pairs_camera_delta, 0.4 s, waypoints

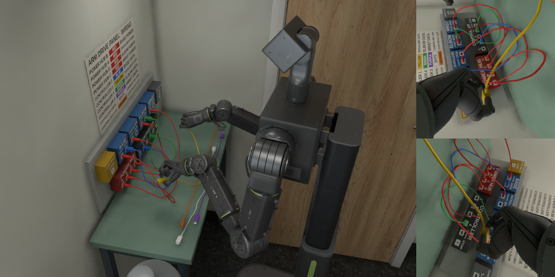R -104 -67 1664, -56 0 83, -77 38 -52, 6, tips 15 26 90, 15 51 92, 5 38 53, -9 36 47, -18 35 43. L -174 158 1400, -73 67 10, 40 55 -73, 6, tips 15 -25 90, 15 -51 91, 5 -38 52, -9 -36 47, -18 -35 43. Base. Camera 1975, 0 -80 -60

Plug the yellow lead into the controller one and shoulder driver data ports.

R: position x=-28 y=-9 z=-25 rotation rx=+2.1 ry=-16.7 rz=-9.5 grip=-6 thumb thumb_x=+2 thumb_y=+17 thumb_z=-9 index index_x=+3 index_y=-15 index_z=-9 middle middle_x=+0 middle_y=+0 middle_z=+0 ring ring_x=+1 ring_y=-1 ring_z=+1 little little_x=+0 little_y=+0 little_z=+0 | L: position x=+6 y=-60 z=+95 rotation rx=-0.3 ry=+13.1 rz=+11.7 grip=-6 thumb thumb_x=+2 thumb_y=-15 thumb_z=-8 index index_x=+3 index_y=+13 index_z=-7 middle middle_x=+0 middle_y=+0 middle_z=+1 ring ring_x=+0 ring_y=+1 ring_z=+0 little little_x=+1 little_y=+1 little_z=+0 | base forward=+0 left=+0 turn_left=+0.0
